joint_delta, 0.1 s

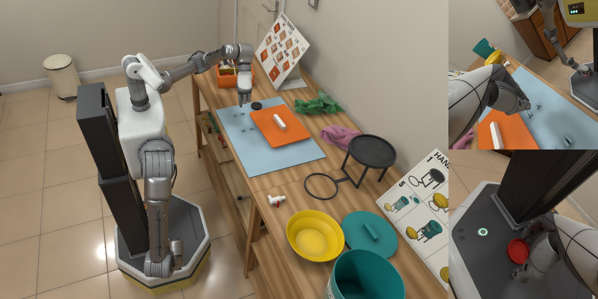R joints -12 35 -69 68 -99 28 58, 2 -152 279, 0 0 -100, -47 88 0, 69, tips 12 9 134, 26 93 135, 7 93 136, -11 43 71. L joints 60 53 -25 122 113 -88 -22, 497 117 994, 0 -4 -100, 23 97 -4, 0, tips 17 -45 135, 19 -56 136, 7 -47 74, -11 -45 65. Torso joints 585. Base. Camera 83 -1002 1919, 20 66 -72, 96 -28 0

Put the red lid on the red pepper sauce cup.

R532504478500477538494499t500500500i500499500m500500500r500500500 Lt501493497i500507498m500500499r500500499 B500500500
